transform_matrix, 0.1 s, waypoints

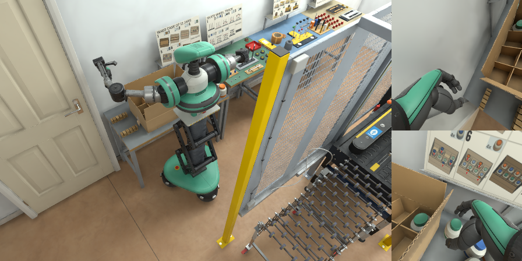R 466 -249 235, 11 39 -92, 99 3 13, 65, tips 15 6 125, 24 87 125, 6 87 125, -10 40 66, -21 39 59. L 559 391 383, -22 13 -97, -84 48 26, 17, tips 15 -31 124, 24 -62 125, 6 -63 125, -10 -40 66, -21 -39 59. Base. Camera -1116 808 1765, 51 -37 -78, -59 -81 1
right matrix: -0.075 0.991 0.111 0.466 0.922 0.026 0.386 -0.249 0.379 0.132 -0.916 0.235; gripper: 0.065; thumb: 0.015 0.006 0.125; index: 0.024 0.087 0.125; middle: 0.006 0.087 0.125; ring: -0.010 0.040 0.066; little: -0.021 0.039 0.059
left matrix: -0.499 -0.837 -0.224 0.559 -0.866 0.482 0.129 0.391 0.000 0.259 -0.966 0.383; gripper: 0.017; thumb: 0.015 -0.031 0.124; index: 0.024 -0.062 0.125; middle: 0.006 -0.063 0.125; ring: -0.010 -0.040 0.066; little: -0.021 -0.039 0.059
base: 0.000 0.000 0.000

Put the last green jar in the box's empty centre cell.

right matrix: -0.055 0.991 0.125 0.507 0.926 0.004 0.379 -0.255 0.375 0.137 -0.917 0.180; ring: -0.010 0.041 0.065
left matrix: -0.502 -0.836 -0.224 0.559 -0.865 0.484 0.131 0.391 -0.001 0.259 -0.966 0.383; middle: 0.007 -0.063 0.125; little: -0.021 -0.040 0.059
